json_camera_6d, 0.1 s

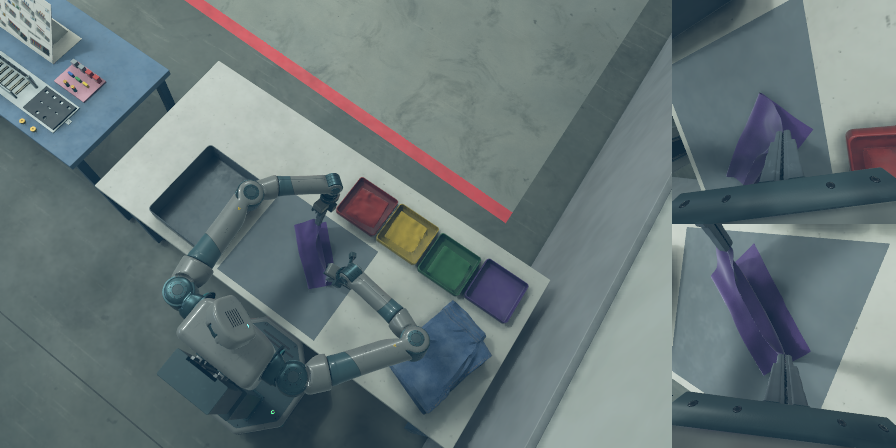R -27 228 2158, -33 15 93, 82 53 20, 1. L -75 -11 2241, -24 57 78, 59 -55 59, 2. Base. Camera 2976, 5 -34 -94
{"right": {"position": [-0.027, 0.228, 2.158], "rotation": [0.461, -0.835, 0.300, 0.824, 0.529, 0.205], "gripper": 0.001}, "left": {"position": [-0.075, -0.011, 2.241], "rotation": [-0.770, -0.605, 0.204, 0.590, -0.553, 0.588], "gripper": 0.002}, "base": [0.000, 0.000, 0.000]}

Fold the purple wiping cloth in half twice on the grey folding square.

{"right": {"position": [-0.019, 0.230, 2.170], "rotation": [0.542, -0.772, 0.333, 0.771, 0.614, 0.169], "gripper": 0.000}, "left": {"position": [-0.066, -0.008, 2.254], "rotation": [-0.825, -0.551, 0.126, 0.506, -0.621, 0.599], "gripper": 0.003}, "base": [0.000, 0.000, 0.000]}
